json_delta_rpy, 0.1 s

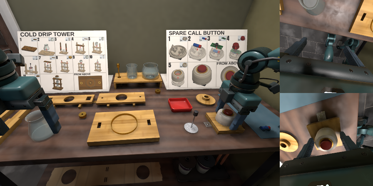R 437 -324 37, 1 0 -100, -100 0 -1, 77. L 330 240 132, 0 0 -100, 0 -100 0, 110. Base. Camera 118 -4 363, 83 -4 -56, -4 -100 0

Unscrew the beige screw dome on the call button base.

{"right": {"grip": 0.65}}
